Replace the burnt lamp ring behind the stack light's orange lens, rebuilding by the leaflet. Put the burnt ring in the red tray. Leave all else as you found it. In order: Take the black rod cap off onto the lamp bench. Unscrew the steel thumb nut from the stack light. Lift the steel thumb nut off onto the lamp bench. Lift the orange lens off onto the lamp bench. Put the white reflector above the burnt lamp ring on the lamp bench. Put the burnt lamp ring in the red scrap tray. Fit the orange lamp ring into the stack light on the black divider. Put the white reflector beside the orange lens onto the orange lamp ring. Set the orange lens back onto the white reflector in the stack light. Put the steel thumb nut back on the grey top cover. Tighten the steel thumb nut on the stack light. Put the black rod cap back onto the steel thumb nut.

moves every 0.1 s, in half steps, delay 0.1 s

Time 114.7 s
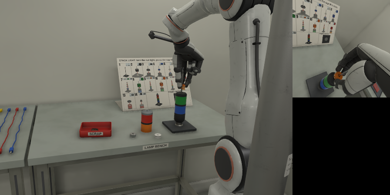C517 R543563527501600499554500584020t521545676i534588678m509586677r486561579l469559572e557483398

R500516498t501507498i500496499m500497499
R500506500t501508498
hold
Rt501510498i499495499m500496498
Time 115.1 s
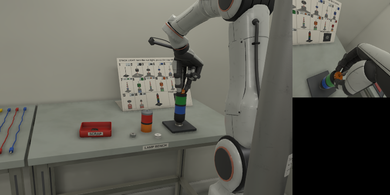C517 R543568527500600500554500584020t521545676i534588678m509586678r486561579l469559572e557483398

Rt501511497m500495498
R500498500t502512497i499494498
hold
hold
R500500498
hold
R500498500
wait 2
Rt502511497
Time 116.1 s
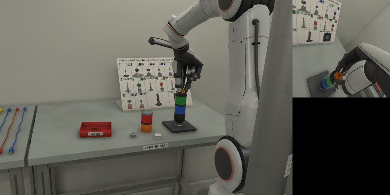C517 R543568527500600500554500584020t521545676i534588678m509586677r486561579l469559572e557483398

Rt501505499i499497499m500498499
Rt500499500i500501500m500501500
hold
Rt500499500i500502500m500502500r501500500l499500500
Rt500498500i500502500m500502500
Rt500497500i500503500m500503500
Rt501494500i500505500m500507500r499497504l501500502
